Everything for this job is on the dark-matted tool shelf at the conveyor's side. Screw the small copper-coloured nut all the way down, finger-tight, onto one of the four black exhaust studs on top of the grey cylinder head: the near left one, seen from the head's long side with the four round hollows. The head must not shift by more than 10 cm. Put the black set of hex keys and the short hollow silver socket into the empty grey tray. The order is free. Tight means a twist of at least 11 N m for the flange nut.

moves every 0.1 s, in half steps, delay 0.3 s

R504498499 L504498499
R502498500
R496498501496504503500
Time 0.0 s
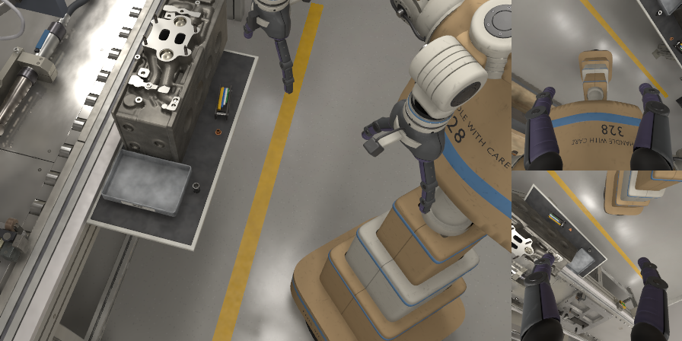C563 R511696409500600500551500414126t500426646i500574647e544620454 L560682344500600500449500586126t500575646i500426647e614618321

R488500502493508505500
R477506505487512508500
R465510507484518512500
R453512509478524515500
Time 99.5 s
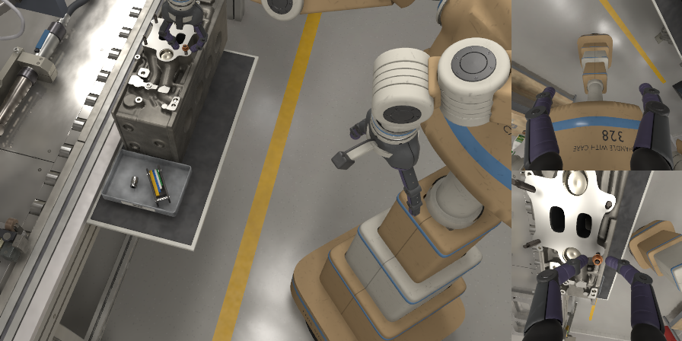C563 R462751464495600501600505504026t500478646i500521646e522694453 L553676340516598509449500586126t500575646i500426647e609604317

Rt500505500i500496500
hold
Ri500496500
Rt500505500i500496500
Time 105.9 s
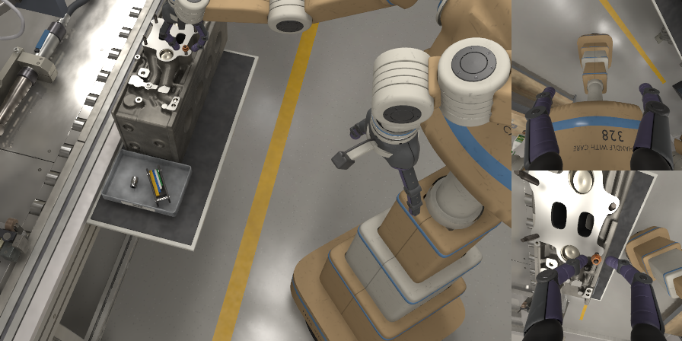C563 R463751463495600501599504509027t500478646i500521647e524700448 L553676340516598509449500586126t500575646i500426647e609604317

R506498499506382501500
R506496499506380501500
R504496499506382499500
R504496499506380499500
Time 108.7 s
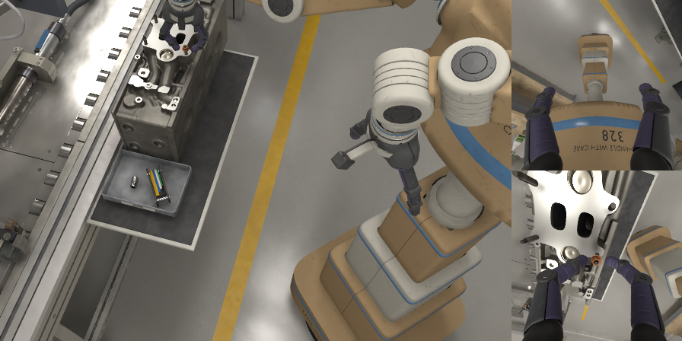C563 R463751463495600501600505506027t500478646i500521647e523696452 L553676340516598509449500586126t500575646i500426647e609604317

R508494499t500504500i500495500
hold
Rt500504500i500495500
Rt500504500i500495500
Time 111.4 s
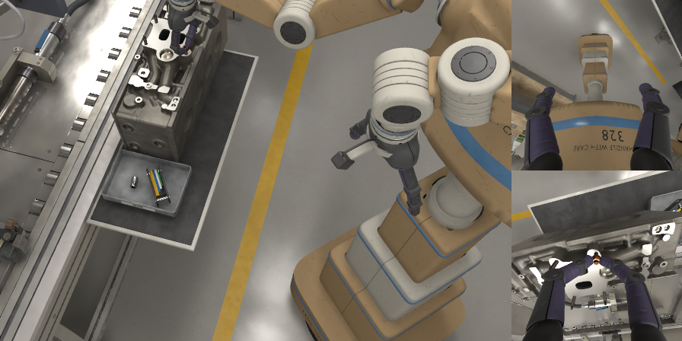C563 R463751462494600501433497426008t500487646i500511646e530708445 L553676340516598509449500586126t500575646i500426647e609604317

R506496499494618503500
R506496499494620501500
R506496499494622501500
R506496499494620501500
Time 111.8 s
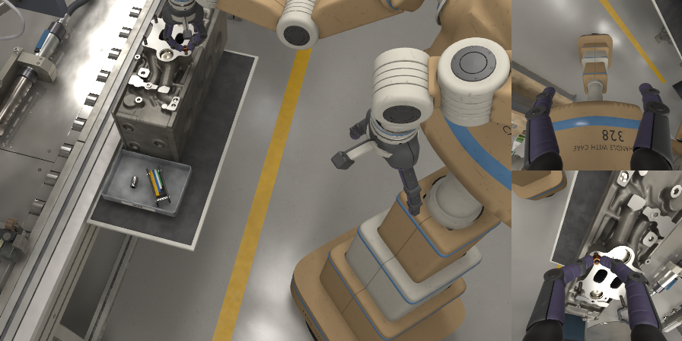C563 R462751462494600502400494506007t500488645i500512647e531709446 L553676340516598509449500586126t500575646i500426647e610604317

R506496497494620501500
R506496497494618501500
R506496499494618501500
R506496497494622501500
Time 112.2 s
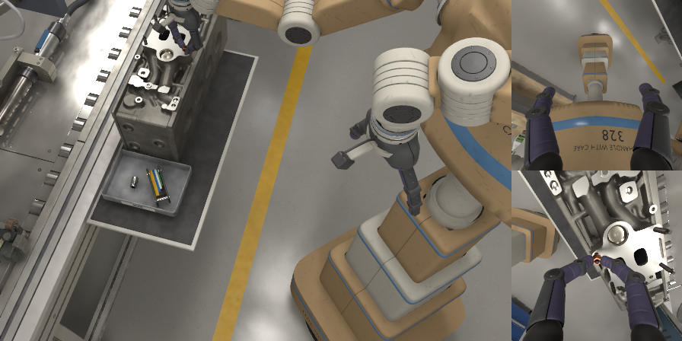C563 R462751463495600502434495575007t500488645i500512647e530708448 L553676340516598509449500586126t500575646i500426647e610604317

R506496497494620501500
R506496499494620503500
R506496499494620503500
R506496499492622501500
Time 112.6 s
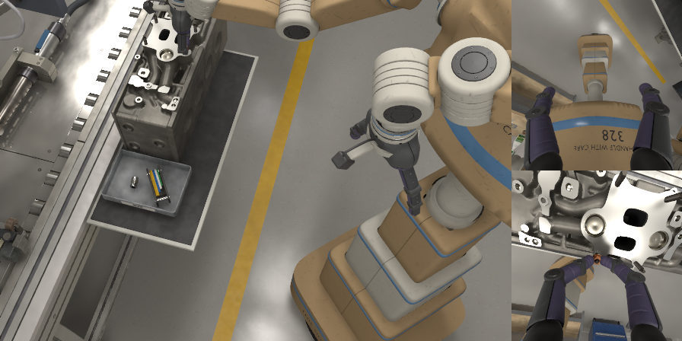C563 R462751463495600501528500596007t500488645i500512647e527705448 L553676340516598509449500586126t500575646i500426647e610604317

R506496499492618501500
R506496499494618501500
R506496499494622501500e479470481
R506496497494618501500e490484487
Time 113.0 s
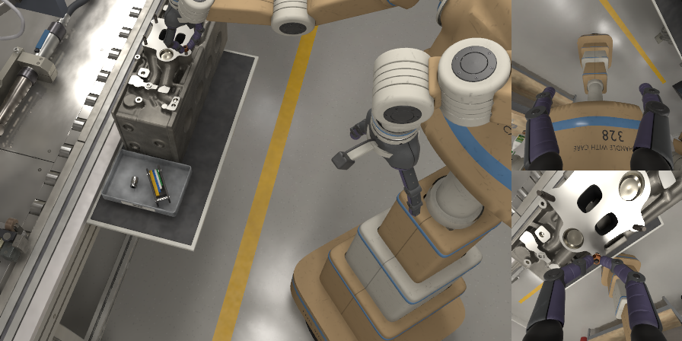C563 R463751464494600501592505538007t500488645i500511646e524700447 L553676340516598509449500586126t500575646i500426647e609604317

R506496497494622501500
R506496499494592501500
R508496497498544500500
R506496497500512500500
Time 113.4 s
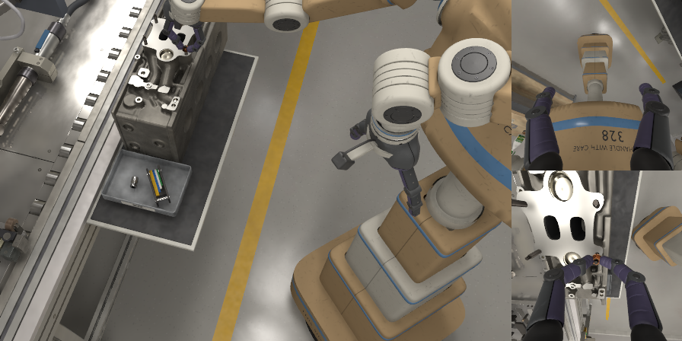C563 R463751463494600501592506461007t500487646i500511646e521697445 L553676340516598509449500586126t500575646i500426647e609604317

hold
hold
hold
Rt500505498i500493498
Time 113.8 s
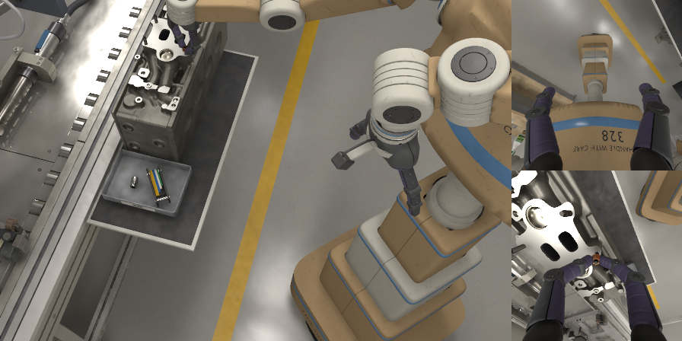C563 R463751463494600501567505426007t500487646i500511646e519693443 L553676340516598509449500586126t500575646i500426647e609604317

Rt500499500i500499500
Rt500498500i500502500
Rt500496500i500504500
Rt500492500i500509500
Rt500492500i500510500
R508494499t500496500i500507500
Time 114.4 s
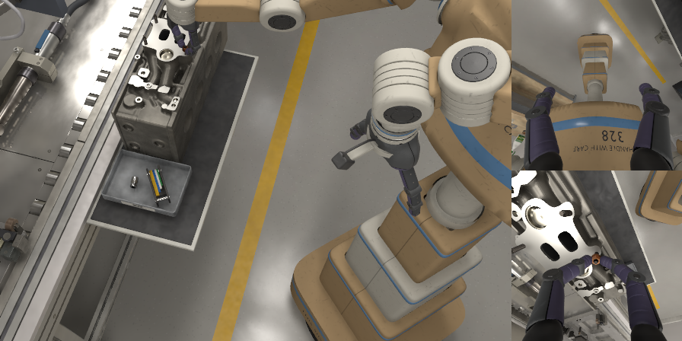C563 R463751463495600501567504426012t500485646i500513646e519693443 L553676340516598509449500586126t500575646i500426647e609604317

Ri500503500
R508494499502474500500e507512507
R506494499504426499500
R506494499506392499500
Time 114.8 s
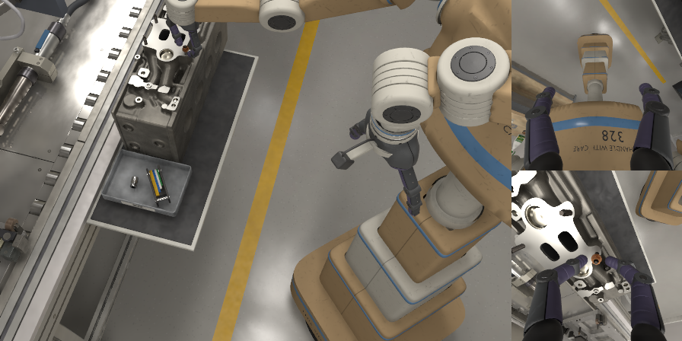C563 R463751463494600501568505426027t500478646i500521646e519693443 L553676340516598509449500586126t500575646i500426647e609604317

R506494499506380499500
R506496499506382499500
R506496499506382499500
R506496499506380499500
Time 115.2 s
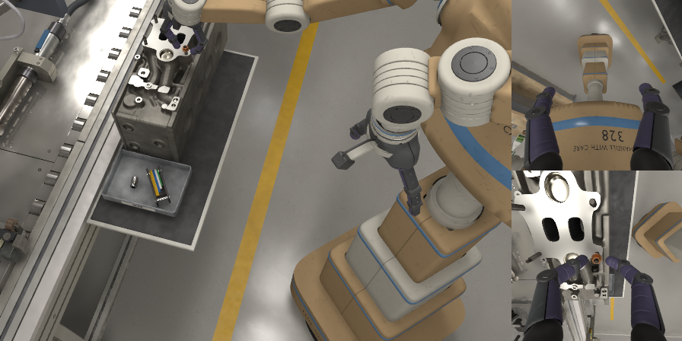C563 R463751463495600502597505477027t500478646i500521646e522698446 L553676340516598509449500586126t500575646i500426647e609604317

R506496499506380499500
R506496499504382499500
R504496499504380499500
R504496499506380499500
